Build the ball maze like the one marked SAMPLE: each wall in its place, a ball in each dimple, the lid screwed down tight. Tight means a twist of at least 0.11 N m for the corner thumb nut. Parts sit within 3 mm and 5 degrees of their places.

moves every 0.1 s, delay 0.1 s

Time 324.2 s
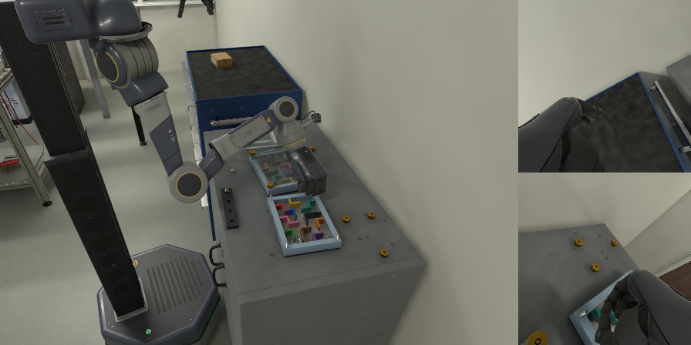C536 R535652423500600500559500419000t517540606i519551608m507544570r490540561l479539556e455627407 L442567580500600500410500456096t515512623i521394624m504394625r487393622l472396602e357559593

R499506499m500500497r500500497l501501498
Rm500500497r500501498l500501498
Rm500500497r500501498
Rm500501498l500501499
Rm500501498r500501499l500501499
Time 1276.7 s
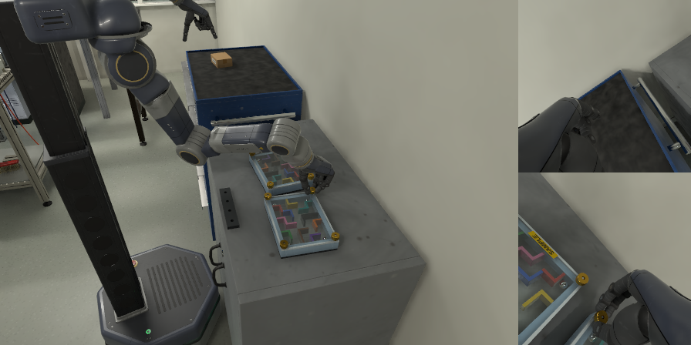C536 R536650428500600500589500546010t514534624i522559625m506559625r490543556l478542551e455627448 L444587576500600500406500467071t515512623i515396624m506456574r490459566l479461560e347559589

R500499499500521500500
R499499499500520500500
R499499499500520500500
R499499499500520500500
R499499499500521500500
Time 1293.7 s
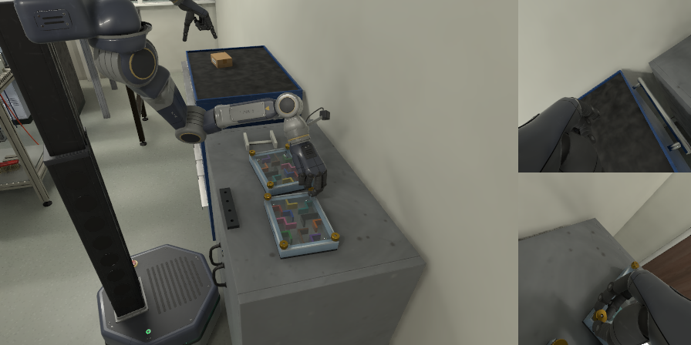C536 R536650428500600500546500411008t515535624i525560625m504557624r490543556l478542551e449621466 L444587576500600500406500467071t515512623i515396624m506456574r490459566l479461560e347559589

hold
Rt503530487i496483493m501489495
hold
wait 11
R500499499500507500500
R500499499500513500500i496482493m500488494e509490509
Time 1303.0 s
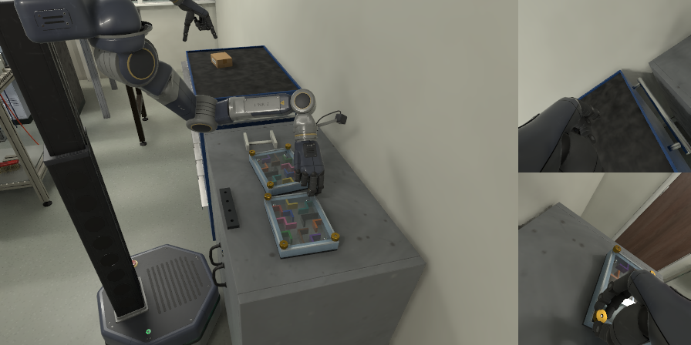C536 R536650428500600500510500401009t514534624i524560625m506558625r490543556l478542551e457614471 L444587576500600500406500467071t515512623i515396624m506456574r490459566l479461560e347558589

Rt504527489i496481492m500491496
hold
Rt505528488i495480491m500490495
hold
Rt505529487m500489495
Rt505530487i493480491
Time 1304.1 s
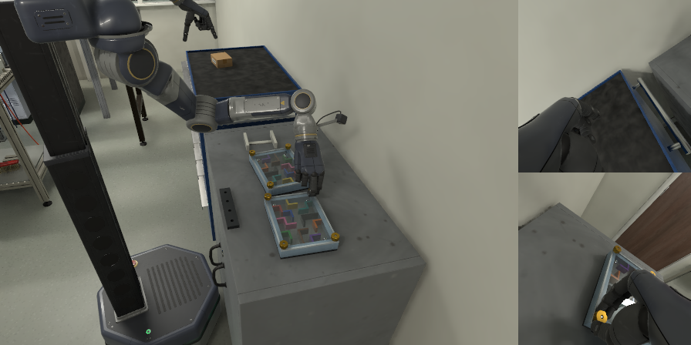C536 R536650428500600500510500401010t518534625i522561625m506558624r490543556l478542551e457615471 L444587576500600500406500467071t515512623i515396624m506456574r490459566l479461560e347558589

Rt500531486i496479490m500490495
hold
hold
Ri501478491
hold
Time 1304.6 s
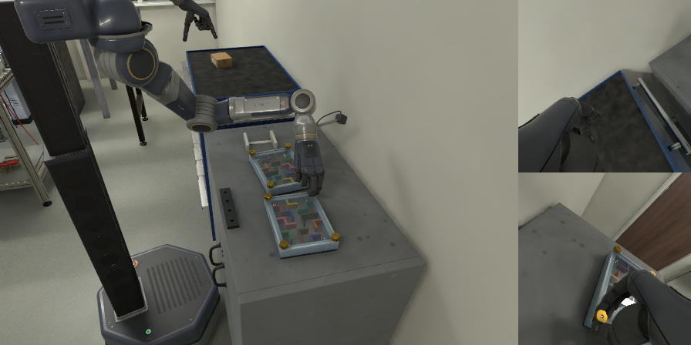C536 R536650428500600500510500401011t516534625i518561625m506558624r490543556l478542551e457614471 L445587576500600500406500467071t515512623i515396624m506456574r490459566l479461560e347558589

hold
hold
hold
hold
Rt507529487i493481491
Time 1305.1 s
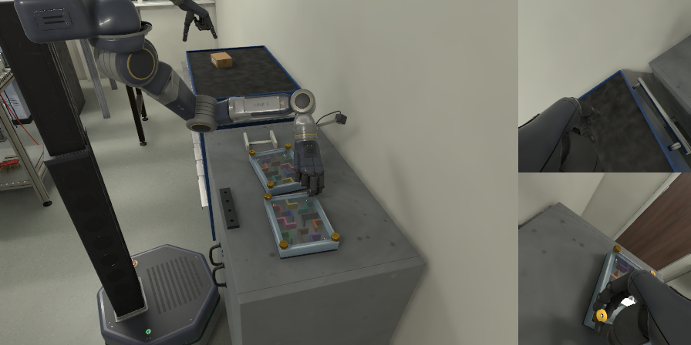C536 R536650428500600500510500401008t512535624i527558624m506559625r490543556l478542551e457615471 L444587576500600500406500467071t515512623i515396624m506456574r490459566l479461560e347558589

hold
Rt509529487m499488495
hold
hold
R499500500500506500500t506525490i500482493m500494497
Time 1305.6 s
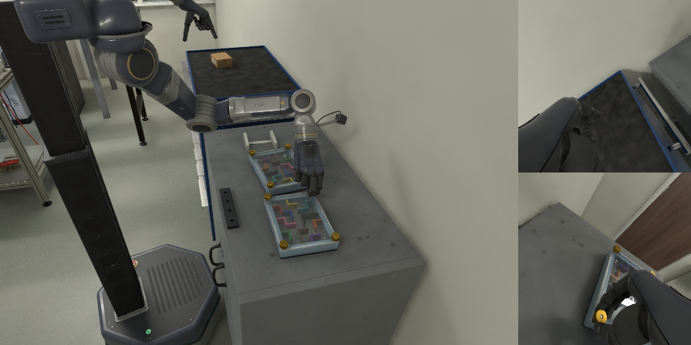C536 R536650428500600500510500401010t514534624i520561625m506557624r490543556l478542551e457615471 L444587576500600500406500467071t515512623i515396624m506456574r490459566l479461560e347558589

R500500500500512500500t505522492i501483494m500496498
R500500500500509500500t505524491i500482493m500495498
hold
R500500499t506526490i497480492m500492497
Rt506529488i497479491m500490496
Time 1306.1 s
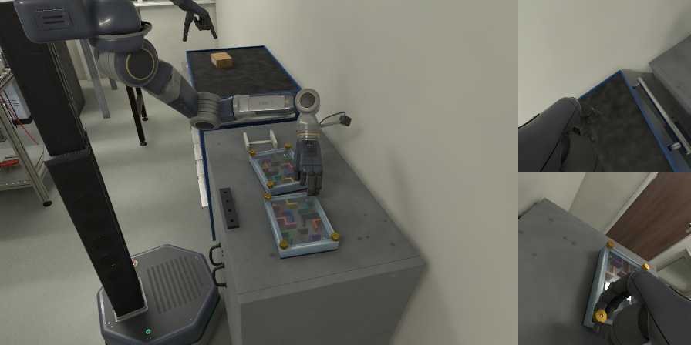C536 R536650428500600499499499400010t514534624i523561625m506558625r490543556l478542551e460613471 L444587576500600500406500467071t515512623i515396624m506456574r490459566l479461560e347558589

Rt507531486i497478490m499490495
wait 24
Rt505518494i499487495m500495498
Rt500502500i500499500m500499500
Rt500499500i500501500m500501500
Rt500498500i499503500m500502500
Rt500497499i499503499m500503499
Rt501492500i500507500m500507500r500499502l500499501
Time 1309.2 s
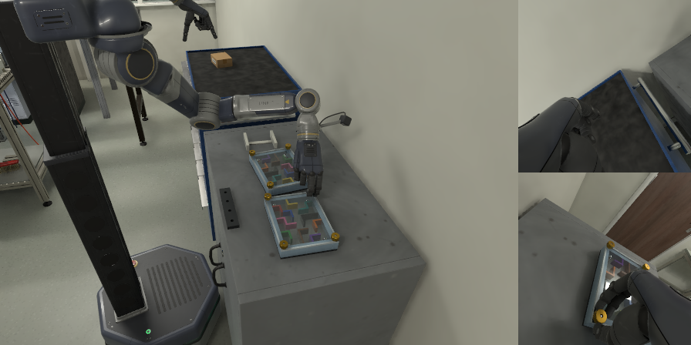C536 R536650428500600499499499400015t513532625i523564625m505560625r490543556l478542551e460613471 L444587576500600500406500467071t515512623i515396624m506456574r490459566l479461560e347558589

Rt501492500i501508500m500510500r500498504l500498504
Rt502494500i501504500r500498507l501498506
Rt501498500i501500500m501504501l500500504
Rm501500501l500500502
Rr500500502l500500502
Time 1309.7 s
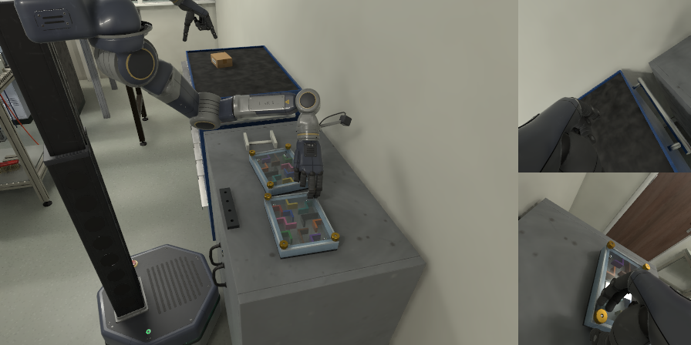C536 R536650428500600499499499400031t515524624i524570625m506570625r490541563l478540556e460613471 L444587576500600500406500467071t515512623i515396624m506456574r490459566l479461560e347558589

Rr500500502
Rr500500502
Rr500500502l500500501
hold
Rl501500501
Rl501499501
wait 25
R499500499501492500500
R499500499501482500500
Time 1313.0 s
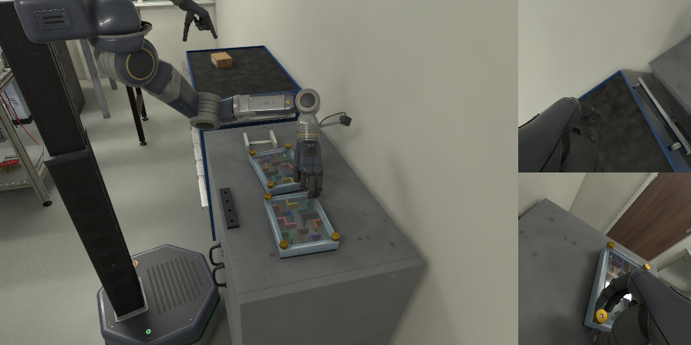C536 R536650428500600500500500400030t515524624i524570625m506569626r490541566l479539559e460613471 L444587576500600500406500467071t515512623i515396624m506456574r490459566l479461560e347558589

R499500498500471500500e478516495
R500500498500464500500
R499499498500468500500m500501500
R500500499500477499500
R500500499500488499500
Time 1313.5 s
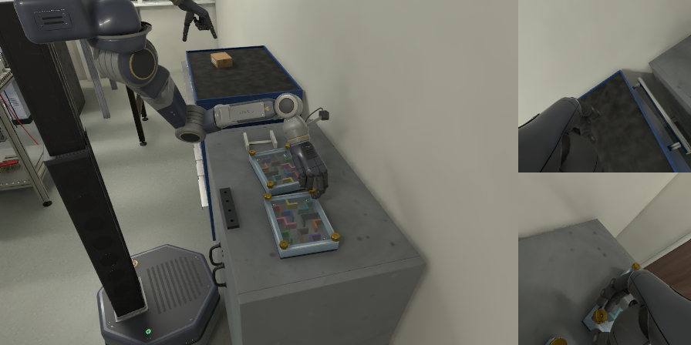C536 R536650428500600500555500416030t515524624i524570625m506569625r490541566l479539559e448622466 L444587576500600500406500467071t515512623i515396624m506456574r491459566l479461560e347559589

R500500499500496500500
hold
R499500499
hold
hold
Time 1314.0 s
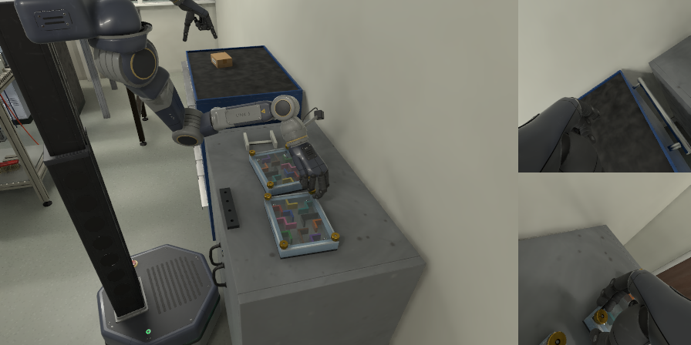C536 R536650428500600500558500418030t515524624i524570625m506569625r490541566l479539559e447623465 L444587576500600500406500467071t515512623i515396624m506456574r491459566l479461560e347559589

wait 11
Rt500502500i500499500m500498500
R500499498t500505500i500495500m500495500
Rt500505500m500495500
R500500499t500505500i500495500m500495500
Rt500504500i500495500m500495500
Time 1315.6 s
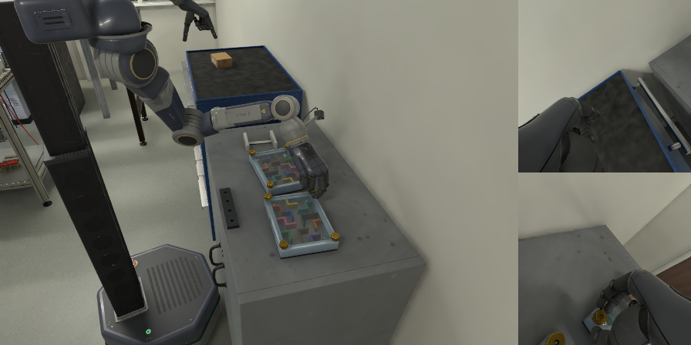C536 R536650428500600500557500418022t515528624i524566625m506565625r490541566l479539559e447623465 L444587576500600500406500467071t515512623i515396624m506456574r491459566l479461560e347559589

Rt500504500i500495500m500495500
Rt500504500i500495500m500494500
Rt501500500m500499500
Rt501506498i499497499m500497498
Rt502519494i498491497m499491496r500500497l500501498
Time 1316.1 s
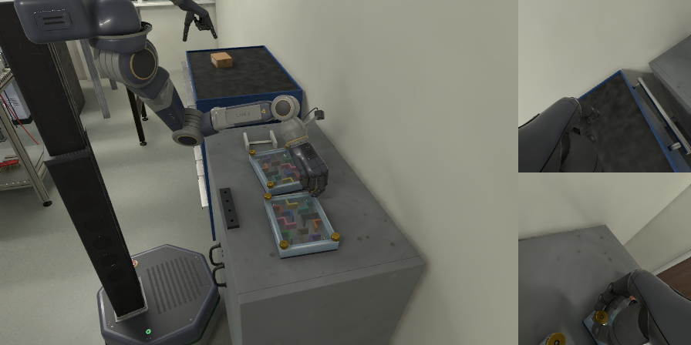C536 R536650428500600500557500418012t515532625i524559626m506559626r490541566l479539559e447623465 L444587576500600500406500467071t515512623i515396624m506456574r491459566l479461560e347559589

Rt502525491i498488496m499488495
Rt502522492m499490496r500500497l501500497
Rt503522491i498488495m500490495r500500497l501500498
Rt503522491l500500498
Rt503523491i497487495r500500497l500500498
Rt503524490l500500498
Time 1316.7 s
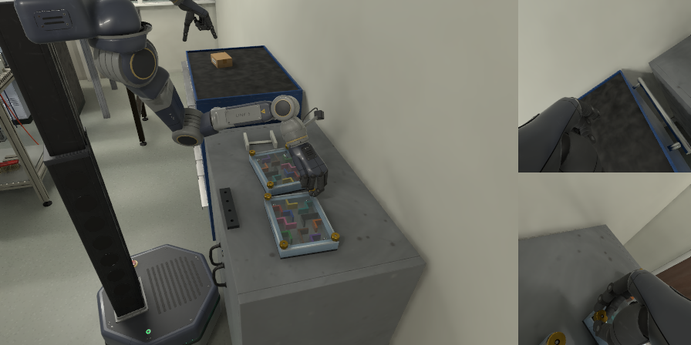C536 R536650428500600500557500418006t515536624i524558625m506556624r490541561l479540555e447623465 L444587576500600500406500467071t515512623i515396624m506456574r491459566l479461560e347559589

Rr500501497l500501498
Rt503525489m499490495l500501498
Rt504527488i497486494m499489495r500501498l500501498
Rt504529486i497484493m499488494r500501498
Rt504530486l500501499
Ri496484493r500501499
